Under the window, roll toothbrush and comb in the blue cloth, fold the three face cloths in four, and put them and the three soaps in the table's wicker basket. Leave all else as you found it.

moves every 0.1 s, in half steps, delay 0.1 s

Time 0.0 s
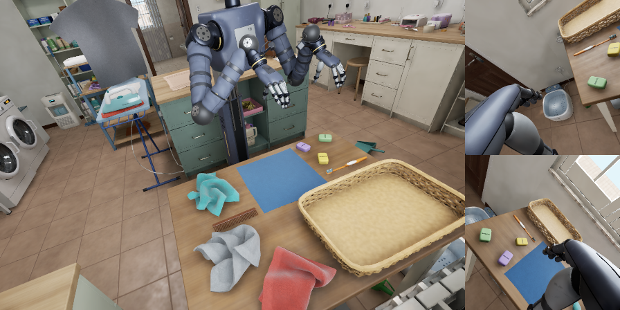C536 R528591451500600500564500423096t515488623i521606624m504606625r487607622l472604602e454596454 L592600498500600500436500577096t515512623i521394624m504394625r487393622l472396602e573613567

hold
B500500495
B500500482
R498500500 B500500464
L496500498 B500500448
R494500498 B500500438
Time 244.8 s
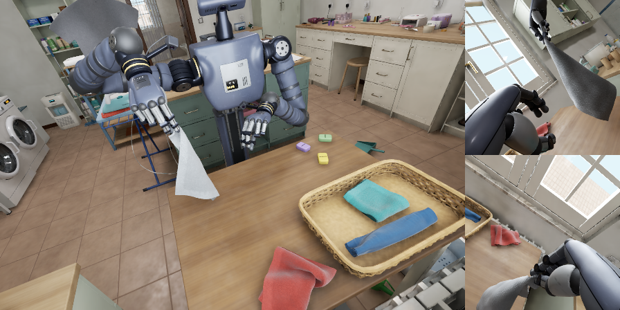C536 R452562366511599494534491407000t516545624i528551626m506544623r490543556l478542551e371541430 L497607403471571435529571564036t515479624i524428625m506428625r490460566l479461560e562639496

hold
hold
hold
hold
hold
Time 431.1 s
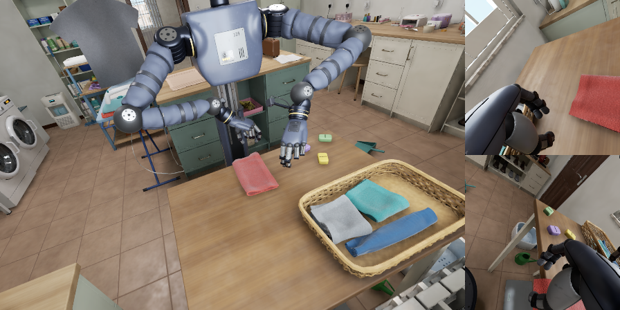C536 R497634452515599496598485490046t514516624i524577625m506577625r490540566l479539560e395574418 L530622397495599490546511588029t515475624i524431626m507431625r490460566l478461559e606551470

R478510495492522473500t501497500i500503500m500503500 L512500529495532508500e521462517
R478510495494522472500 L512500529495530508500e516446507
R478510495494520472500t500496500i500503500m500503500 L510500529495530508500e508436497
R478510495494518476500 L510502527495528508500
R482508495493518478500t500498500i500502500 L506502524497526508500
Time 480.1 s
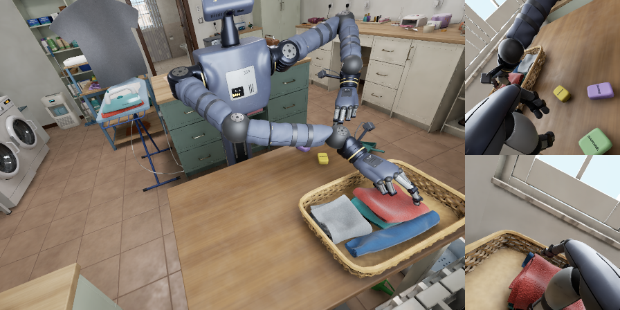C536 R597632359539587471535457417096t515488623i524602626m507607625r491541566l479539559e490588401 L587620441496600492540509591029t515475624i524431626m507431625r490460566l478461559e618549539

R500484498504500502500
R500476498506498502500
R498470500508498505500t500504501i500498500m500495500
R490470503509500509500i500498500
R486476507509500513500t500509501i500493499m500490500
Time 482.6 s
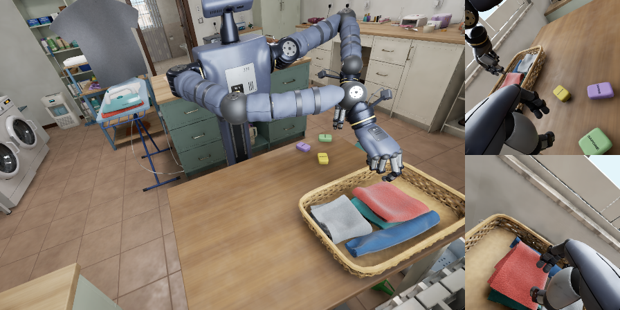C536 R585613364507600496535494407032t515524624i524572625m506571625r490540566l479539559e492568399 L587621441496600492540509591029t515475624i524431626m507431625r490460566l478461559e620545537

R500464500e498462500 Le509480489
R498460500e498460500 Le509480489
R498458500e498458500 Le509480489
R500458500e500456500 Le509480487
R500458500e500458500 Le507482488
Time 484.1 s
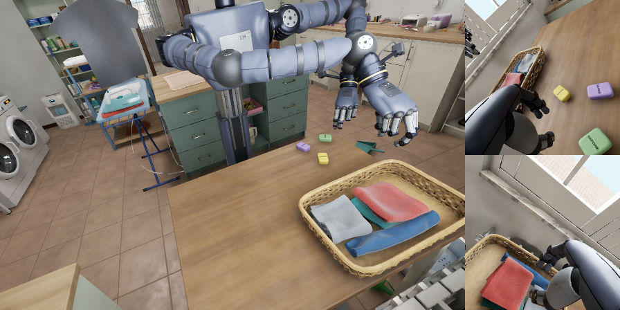C536 R585586364507600496535494407035t515522625i524572626m506572625r490540566l478539559e492541399 L586620441496600492540509591029t515475624i524431626m507431625r490460566l478461559e624534530

hold
L500498500
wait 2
R494500500 L498502504500500498500t500501500i500499500m500499500
R488502501 L495508508500498496500t500504500i500496500m500496500
R478504505 L491514513500496494500
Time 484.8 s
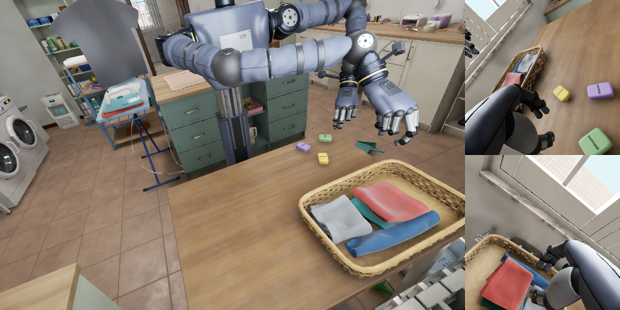C536 R585586364507600496535494407035t515522625i524572626m506572625r490540566l478539559e491541398 L586621441497600492540508591030t515476624i524431626m507431625r490460566l478461559e624534530

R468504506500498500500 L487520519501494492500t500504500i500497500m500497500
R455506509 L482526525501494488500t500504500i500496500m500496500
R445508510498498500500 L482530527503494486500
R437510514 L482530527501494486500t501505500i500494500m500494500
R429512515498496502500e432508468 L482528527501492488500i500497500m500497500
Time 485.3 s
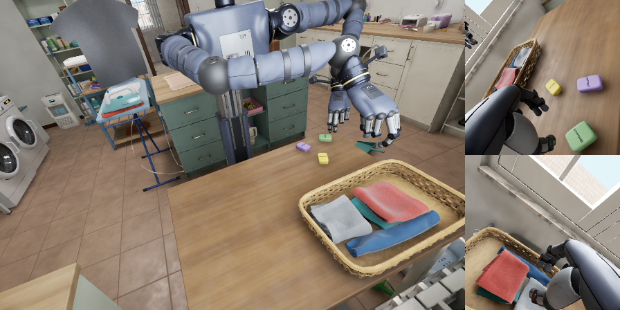C536 R574587366508600494537492407035t515522625i524572626m506572625r490540566l478539559e477544390 L583628447507600493536504593042t514482624i524424626m507424625r490460566l478461559e624537530

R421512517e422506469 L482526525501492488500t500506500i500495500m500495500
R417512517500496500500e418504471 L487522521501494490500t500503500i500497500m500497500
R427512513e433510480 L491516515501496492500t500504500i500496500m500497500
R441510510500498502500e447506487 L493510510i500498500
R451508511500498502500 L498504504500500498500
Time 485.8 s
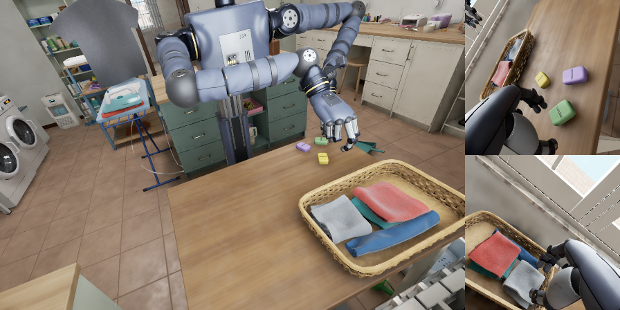C536 R554590370508599493539491408035t515522625i524572626m506572625r490540566l478539559e459546384 L580633453516599495531500595054t515488624i524418626m507419625r490460566l478461559e624541529

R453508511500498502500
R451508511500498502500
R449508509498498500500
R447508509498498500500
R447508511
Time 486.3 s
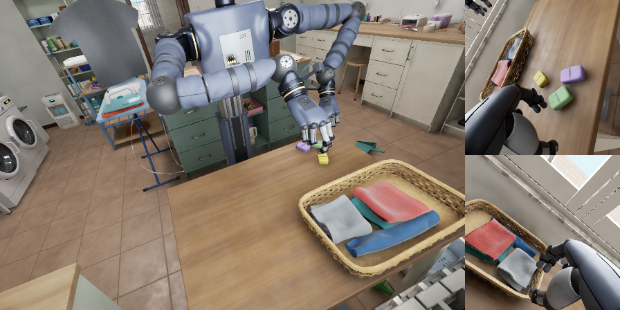C536 R541593373507599492541489409035t515522625i524572626m506572625r490540566l478539559e446548382 L580634453516599494531500595056t515489624i524418626m507418625r490460566l478461559e624541529

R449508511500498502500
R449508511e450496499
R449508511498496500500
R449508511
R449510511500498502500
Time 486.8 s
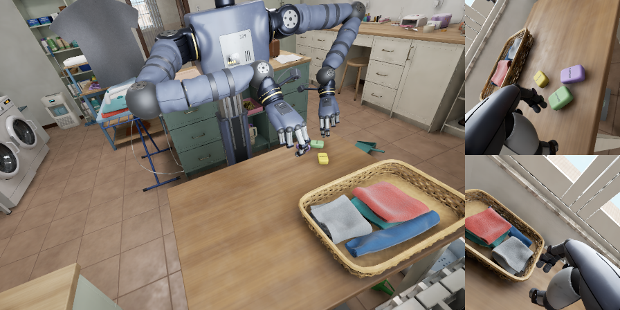C536 R527595376507599491543488411035t515522625i524572626m506572625r490540566l478539559e432549383 L580634453516599495531500595056t515489624i524418626m507418625r490460566l478461559e624541529

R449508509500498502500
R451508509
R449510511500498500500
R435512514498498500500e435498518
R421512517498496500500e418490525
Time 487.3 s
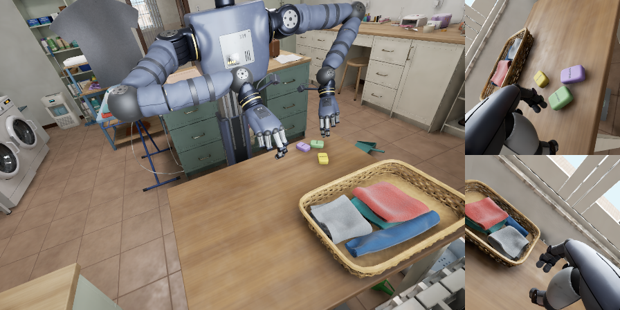C536 R513597379507599490545488411035t515522625i524572626m506572625r490540566l478539559e417549386 L580634453516599495531500595056t515489624i524418626m507418625r490460566l478461559e624541529

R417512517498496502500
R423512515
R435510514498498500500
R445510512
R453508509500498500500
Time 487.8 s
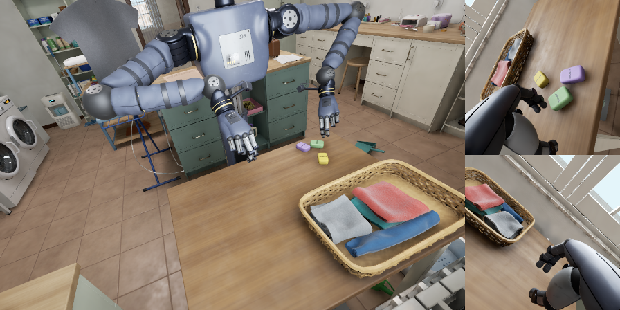C536 R493600383507599488547486413035t515522625i524572626m506572625r490540566l478539559e397548395 L580634453516599495531500595056t515489624i524418626m507418625r490460566l478461559e624541529

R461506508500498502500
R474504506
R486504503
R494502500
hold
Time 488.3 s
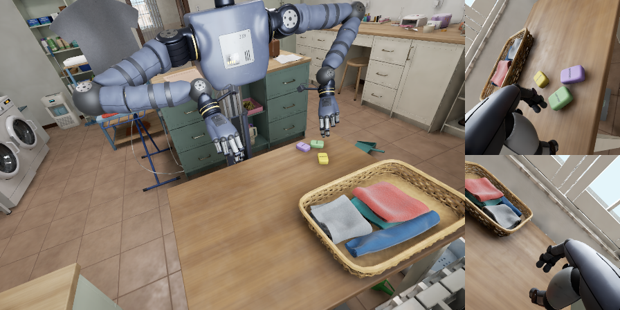C536 R485602384507599488548486413035t515522625i524572626m506572625r490540566l478539559e390547400 L580634453516599495531500595056t515489624i524418626m507418625r490460566l478461559e624541529

hold
L490498493500502500500
L479496485500504500500
L469496476500504500500
L466498470500504500500
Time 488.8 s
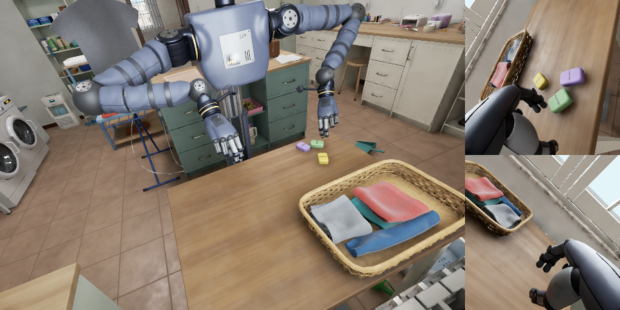C536 R485602384507599488548486413035t515522625i524572626m506572625r490540566l478539559e390547399 L577633451516599494533500594056t515489624i524418626m507418625r490460566l478461559e624545527

L466500470500506500500
L467506476
L477512482
L487516491
L494512498
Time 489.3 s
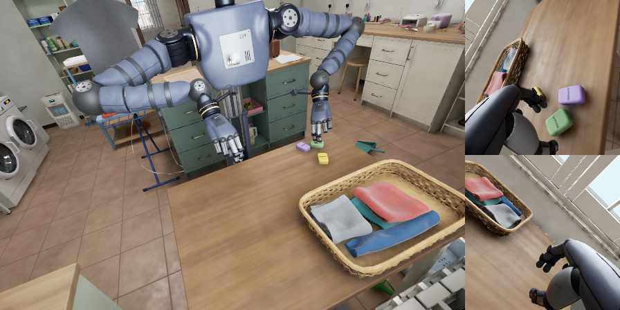C536 R485602384507599488548486413035t515522625i524572626m506572625r490540566l478539559e390547399 L569635445516599494536500593056t515489624i524418626m507418625r490460566l478461559e623556523

hold
hold
hold
L498510498
L498522498
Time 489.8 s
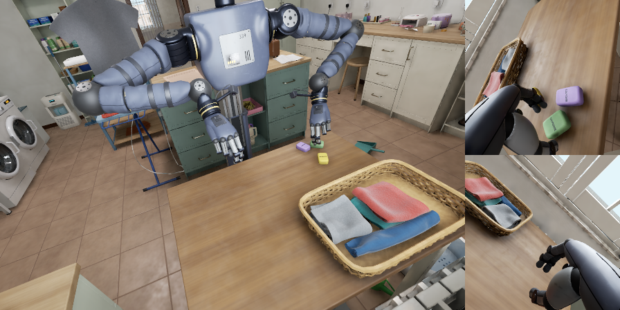C536 R485602384507599488548486413035t515522625i524572626m506572625r490540566l478539559e390547399 L569637444516599494535500594056t515489624i524418626m507418625r490460566l478461559e622557522

L498526500
L500522500
L500516500
L500512500
hold
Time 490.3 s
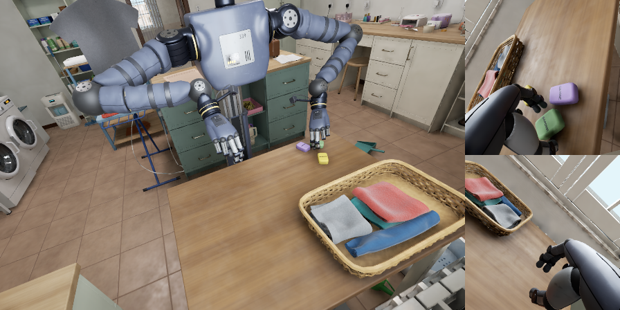C536 R485602384507599488548486413035t515522625i524572626m506572625r490540566l478539559e390547399 L569642444516599494535500593056t515489624i524418626m507418625r490460566l478461559e621561522

hold
L500500500
Lt500494500i500505500m500505500
hold
Li500505500m500505500
Lt500496500i500504500m500504500
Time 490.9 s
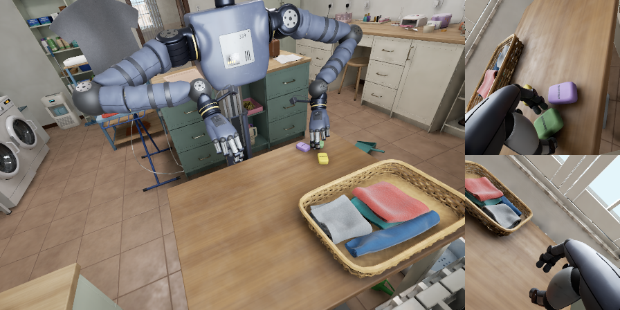C536 R485602384507599488548486413035t515522625i524572626m506572625r490540566l478539559e390547400 L569643444516599494535500594045t515483624i524423626m507424625r490460566l478461559e621561522

Lt500496500
Lt500498500
Lt500496499i499503499m500503499
Lt499500500i500501500m499500500
Lt500493500i500505500m500505500
Lt500492500
Lt500496500i500505500m500505500
Li500502499m500502499
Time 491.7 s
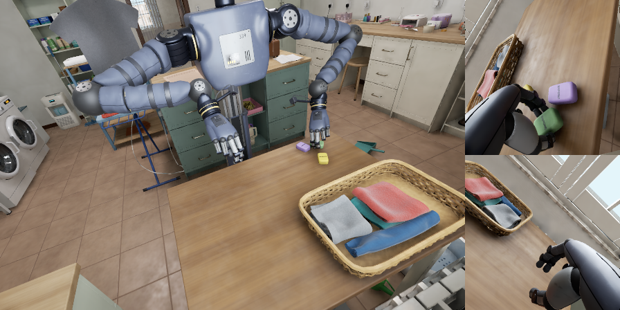C536 R485602384507599488548486413035t515522625i524572626m506572625r490540566l478539559e390547399 L569643444516599494535500593033t515477624i524429626m507429626r490460566l478461559e621561522

Lt501492498i499505499m500504498r500500498l501500499
Lt501484496i499507498m500507497r500500497l501500497
Lt502482496i499508499
Li499509498m499508498r500500497
Lr500500497l501500498
Ll501499498
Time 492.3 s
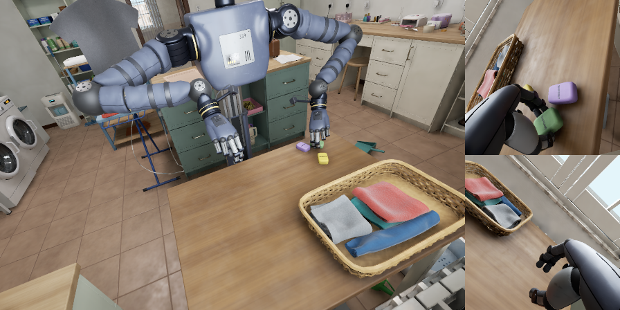C536 R485602384507599488548486413035t515522625i524572626m506572625r490540566l478539559e390547399 L569643444516599494535500594031t515476624i524430625m506430625r490460562l479460556e621561522

Lr500500497l500500498
L500496500t501483496l500500498
L500488500r500499497l500500498
L500476500
L502464498
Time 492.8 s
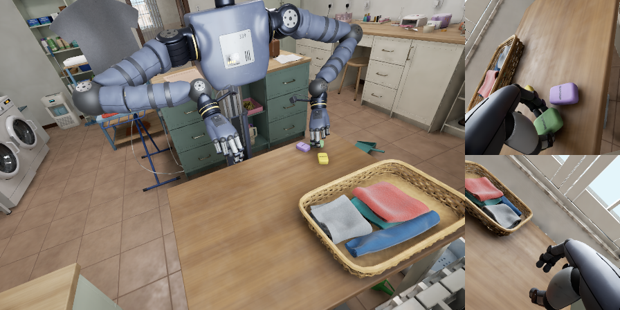C536 R485602384507599488548486413035t515522625i524572626m506572625r490540566l478539559e390547399 L569640444516599494535500594031t515476624i524430625m506430625r490459558l479460553e622559522

L507452492500498500500r500499498l500499499
L515442485500490500500
L515452483500488500500
L509476491500492500500r499498499l500499499
hold
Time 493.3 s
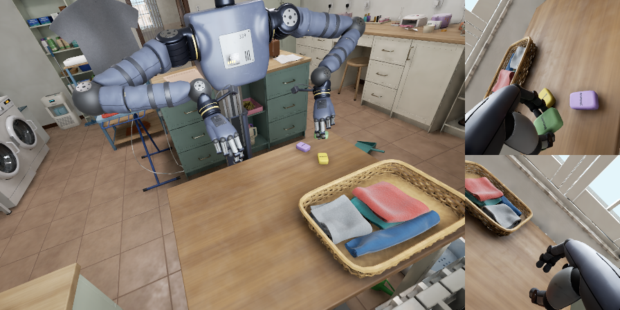C536 R485602384507599488548486413035t515522625i524572626m506572625r490540566l478539559e390547399 L571629441516599495529500596031t515476624i524430625m506430625r490458556l478459551e623554522

hold
hold
L507492486500496500500
L516486473500492500500
L524480464500490498500e503500480
L527478462500488500500
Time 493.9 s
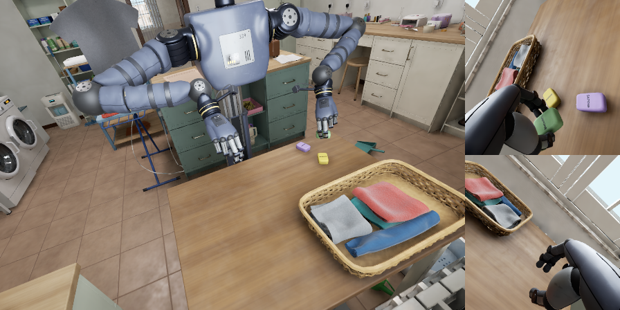C536 R485602384507599488548486413035t515522625i524572626m506572625r490540566l478539559e390547400 L574627438517599495526500597031t515476624i524430625m506430625r490457556l478458551e624554520

L531476456500486500500
L533476450500484500500
L538476444500484500500
L540476440500484500500
L544478435500484500500
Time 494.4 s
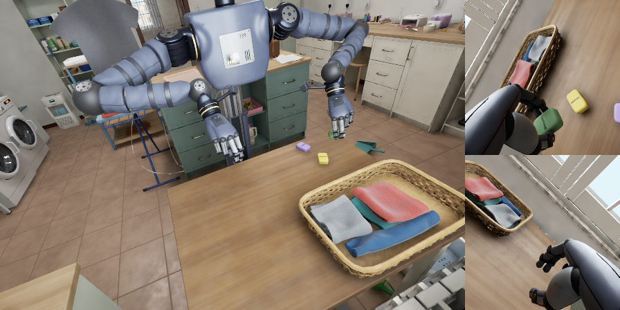C536 R485602384507599488548486413035t515522625i524572626m506572625r490540566l478539559e390547399 L583621425517599498512500599031t515476624i524430625m506430625r490457556l478458551e624557513

L547482431498482498500
L551486427498482498500
L551490425500482500500
L551494421500482500500e494518441
L549496419500482500500
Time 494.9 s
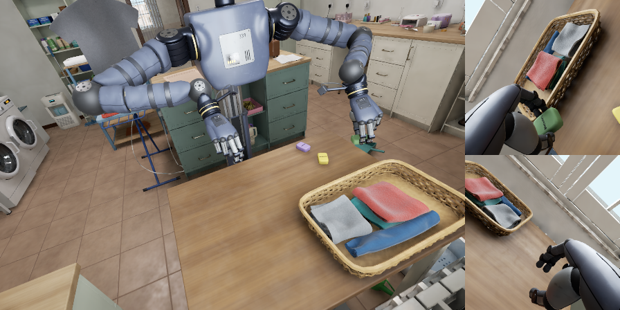C536 R485602384507599488548486413035t515522625i524572626m506572625r490540566l478539559e390547399 L596617406517599501496500600031t515476624i524430625m506430625r490457556l478458551e623563500

L547498417498482500500
L545500419498482498500
L541502419498484498500
L539504418500484500500
L537506418500484500500
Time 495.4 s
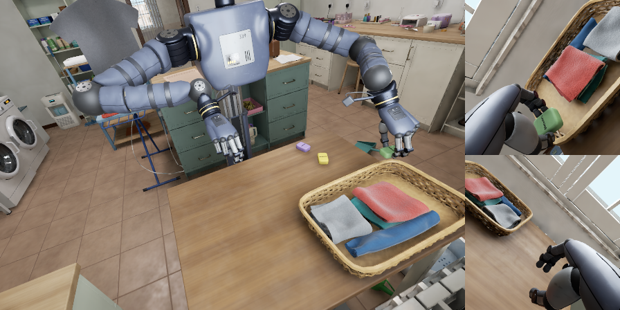C536 R485602384507599488548486413035t515522625i524572626m506572625r490540566l478539559e390547399 L608617383517599504480500598031t515476624i524430625m506430625r490457556l478458551e617568481

L535508418498486498500
L531510422498486498500
L531514426498486498500
L528518432498490498500e462494433
L524524441498492498500
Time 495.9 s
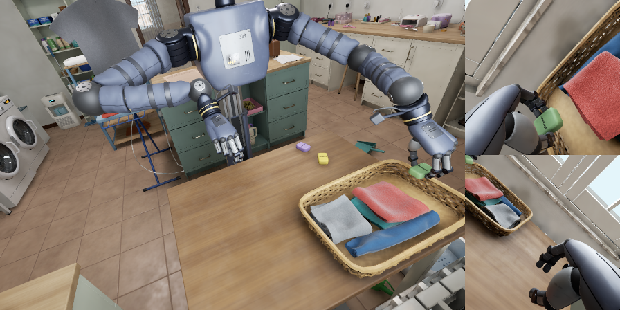C536 R485602384506599488548486413035t515522625i524572626m506572625r490540566l478539559e390547399 L617620362516599506467499594031t515476624i524430625m506430625r490457556l478458551e607569461

L519528453
L514534463
L512536473
L507534480
L505522490
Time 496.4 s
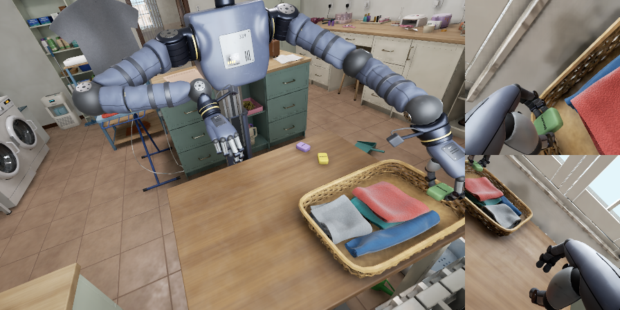C536 R485602384507599488548486413035t515522625i524572626m506572625r490540566l478539559e390547399 L621628352516598507465500593031t515476624i524430625m506430625r490457556l478458551e598569450

hold
hold
hold
L500516496
L502532494
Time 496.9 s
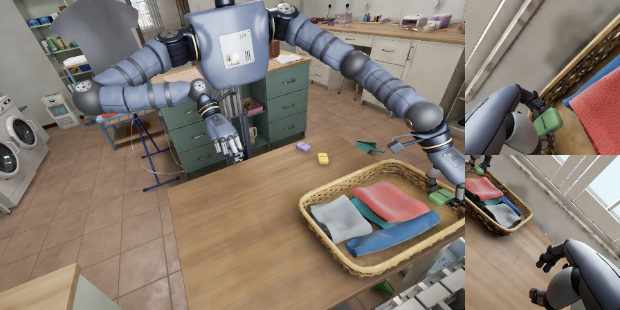C536 R485602384507599488548486413035t515522625i524572626m506572625r490540566l478539559e390547399 L622630351517598506465500594031t515476624i524430625m506430625r490457556l478458551e597569449

R500500500 L500536494
L502532496
L500528498
L500522500
L502518500
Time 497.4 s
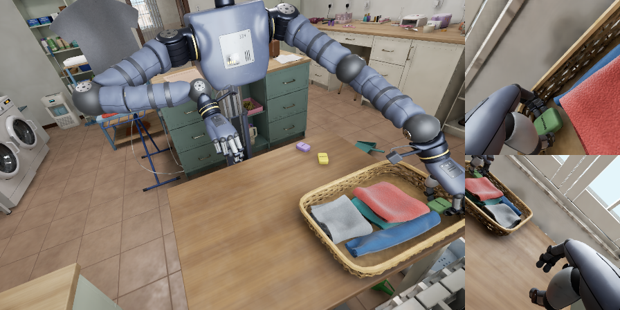C536 R485602384507599488548486413035t515522625i524572626m506572625r490540566l478539559e390547399 L622639350517598506465501594031t515476624i524430625m506430625r490457556l478458551e591571446

L502514498t500483495
L502510498
L500506500
hold
hold
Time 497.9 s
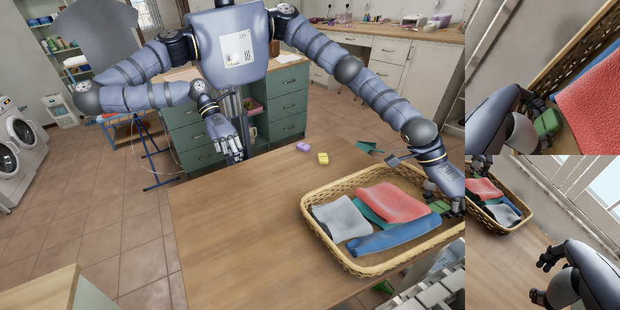C536 R485602384507599488548486413035t515522625i524572626m506572625r490540566l478539559e390547399 L622640349517598505465502594031t514476624i524430625m506430625r490457556l478458551e591571445

Lt501487497i499506499m500506498
Lt500496499i500502499m500502499
Lt500501500i500499500m500499500
Lt500502500i500498500m500498500
Lt500503500i500496500m500496500
Lt500503500i500495500m500495500
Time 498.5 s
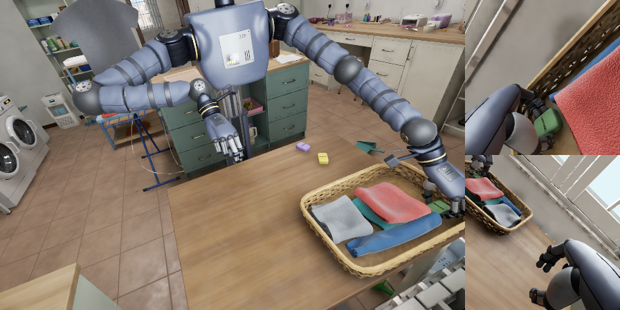C536 R485602384507599488548486413035t515522625i524572626m506572625r490540566l478539559e390547399 L622641349517598505465502594035t514479624i523429625m506429625r490457556l478458551e591571445

Lt501504500m500494500r500502504l500502504
Lm500495500r500501504l500501503
Lm500496500r500502507l501502506
Lm501497500r500500504l501500503
Lr500500504l500500503
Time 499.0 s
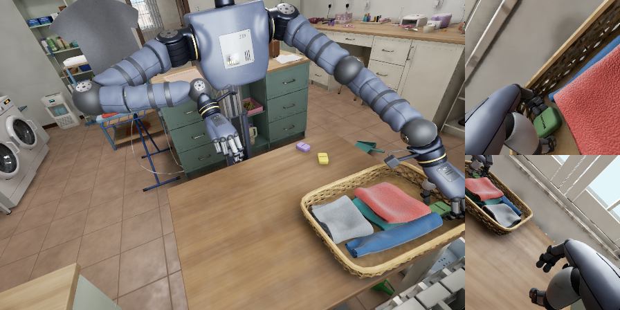C536 R485602384507599488548486413035t515522625i524572626m506572625r490540566l478539559e390547399 L622641349517598505465501594044t515483624i524424625m506423625r490459562l478460556e590571445

L500498500r500500502l500500502
L500492500r500500502
L500480500
L500468500r500500501l501500501
L498454504m500501500r500501501
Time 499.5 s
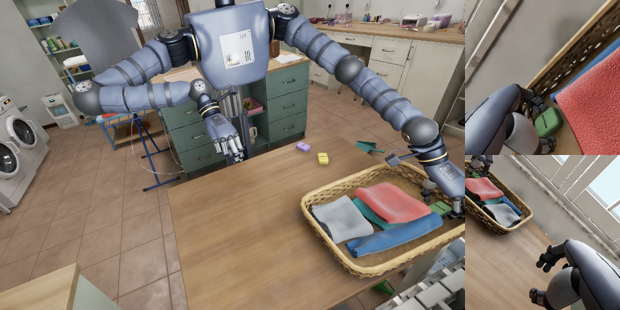C536 R485602384507599488548486413035t515522625i524572626m506572625r490540566l478539559e390547399 L622638349517598506465501594045t515483624i524424625m507422625r490459565l478460558e593570446

L495444510m499502500l500501501
L489440521l500501501e546486533
L484442529
L489464521
L495488510
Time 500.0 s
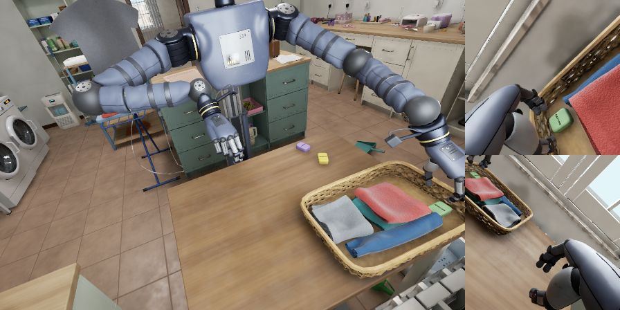C536 R485602384507599488548486413035t515522625i524572626m506572625r490540566l478539559e390547399 L620624354517598505465501594044t515483624i524424625m506423625r490460566l478461560e603568454

L498500500
L498500498
L498498502i500499500
L493492514500506500500
L488486527500514500500
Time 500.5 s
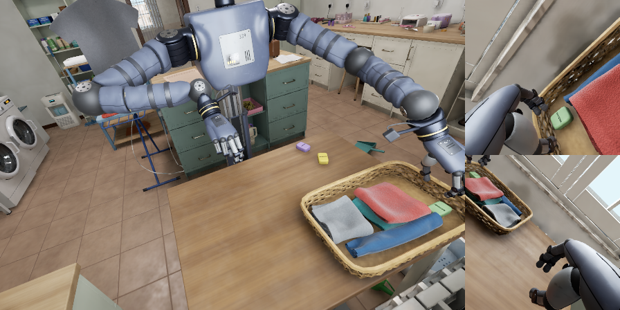C536 R485602384507599488548486413035t515522625i524572626m506572625r490540566l478539559e390547399 L619623355517598506465500594045t515483624i524424625m506423625r490460566l478461560e604568456

L484482537500520502500
L479480541500522502500t500501500i500499500m500499500
L475480546500524500500
L471480552502526500500i500499500
L468482556502528500500
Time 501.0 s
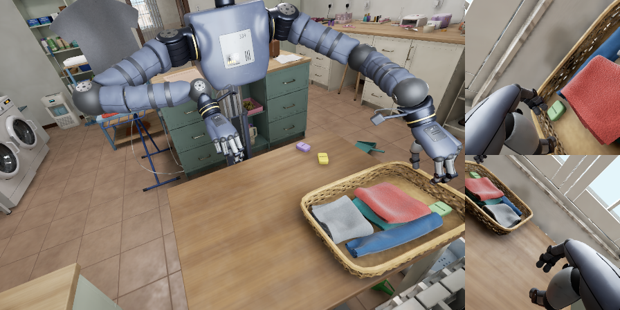C536 R485602384507599488548486413035t515522625i524572626m506572625r490540566l478539559e390547399 L613618365518598502484501599046t515484624i524423625m506423625r490460566l478461560e613568469

L464486560502530500500t500501500i500499500m500499500
L460490566500532502500
L456494567500532502500t500502500i500499500m500499500
L451498569502532502500
L447504573502532500500i500499500m500499500
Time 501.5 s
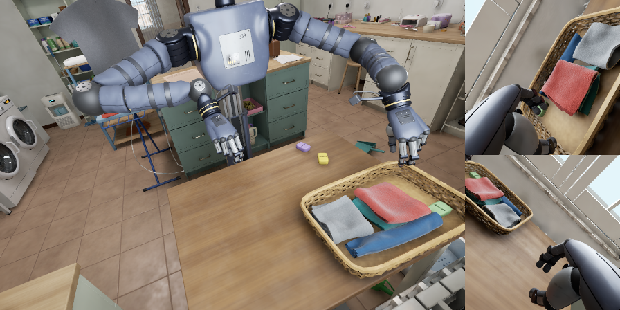C536 R485602384507599488548486413035t515522625i524572626m506572625r490540566l478539559e390547399 L603615382518598497512501599049t515485624i524422625m506422625r490460566l478461560e620565486

L445508573500534500500i500499500e518480557
L443508572500534502500t500501500i500498500m500498500
L443508572502534502500
L441512572502534500500t500502500
L441512570502532500500
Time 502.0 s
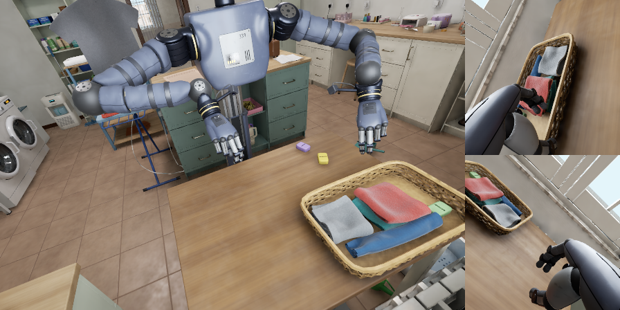C536 R485602384507599488548486413035t515522625i524572626m506572625r490540566l478539559e390547399 L588617401516598492542500591052t515486624i524420625m506420625r490460566l478461560e623561500

L441512570502532502500i500499500m500499500
L443512568500530502500
L443514568500528500500
L446516567502528500500
L448516565502526500500t501501500i500499500m500499500
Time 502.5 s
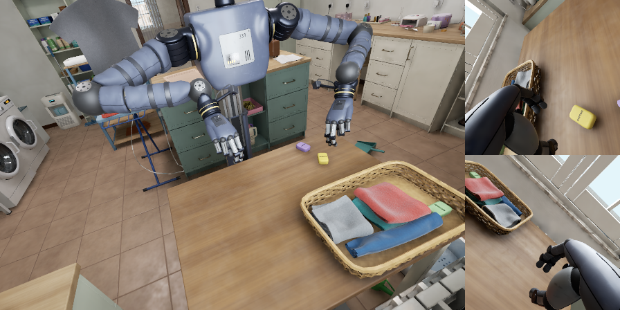C536 R485602384507599488548486413035t515522625i524572626m506572625r490540566l478539559e390547399 L572620420514598488566500575054t514487624i524419625m506419625r490460566l478461560e624558509

L452518561500524502500
L454520557500522502500
L461524550502518500500
L467528544500514500500
L472532536500508500500
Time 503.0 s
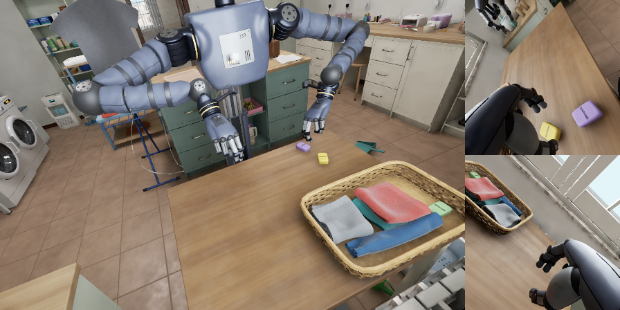C536 R485602384507599488548486413035t515522625i524572626m506572625r490540566l478539559e390547399 L560626435511598486579500561055t515488624i524418625m506418625r490460566l478461560e624557514

L476534531
L478532525
L485528521
L491518511
hold
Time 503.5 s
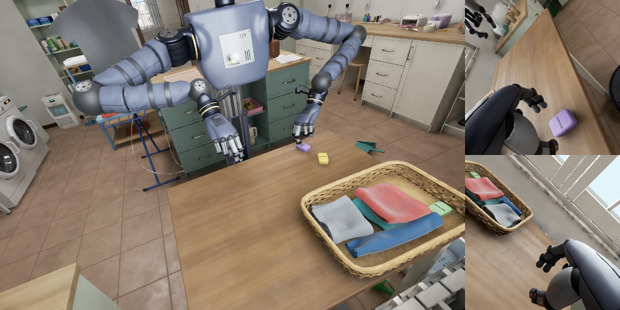C536 R485602384507599488548486413035t515522625i524572626m506572625r490540566l478539559e390547399 L554634442511598486581500559055t515488624i524418625m506418625r490460566l478461560e622561516

L500500500
hold
L500502500
L500514500
L498526502
L498530502
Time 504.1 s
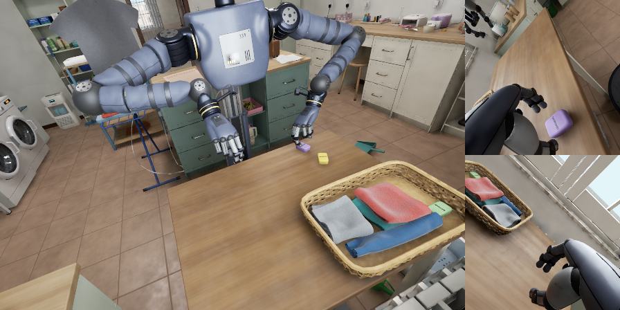C536 R485602384507599488548486413035t515522625i524572626m506572625r490540566l478539559e390547399 L554636442511598486581500559055t515488624i524418625m506418625r490460566l478461560e622563516

L500528502
L500522500
L500516500
L500510500
hold
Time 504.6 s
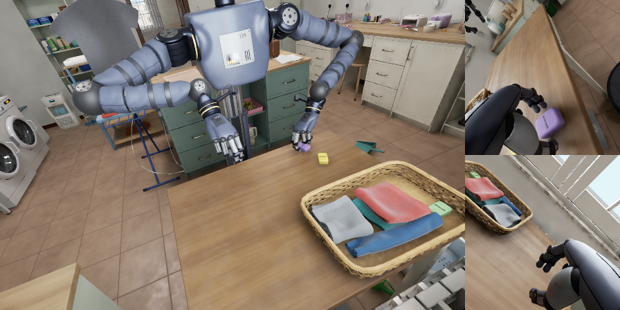C536 R485602384507599488548486413035t515522625i524572626m506572625r490540566l478539559e390547399 L554642442510598486581500559055t515488624i524418625m506418625r490460566l478461560e621566515

hold
Lt500495500i500504500m500504500
Lt500494500i500505500m500505500
Li500505500m500505500
Lt500496500i500505500m500505500
